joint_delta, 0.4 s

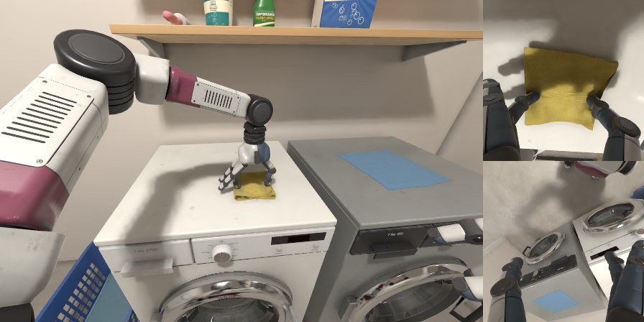R joints 159 39 89 114 120 93 147, 519 -121 1051, 16 6 -99, -34 94 0, 126, tips 0 -76 145, 23 102 130, 0 74 146, -23 102 130. L joints 159 40 37 87 -57 -70 164, 685 331 870, 1 0 -100, 73 -68 1, 75, tips 0 46 145, 23 -99 132, 0 -46 146, -23 -101 130. Torso joints 60. Camera 287 57 1212, 68 55 -48, 63 -78 0

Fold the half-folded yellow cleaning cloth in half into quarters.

R500499500499500501499500t500500500i500501499m500500500r500501499 L492493503491504505498504t500503500i500496497m500498500r500500500
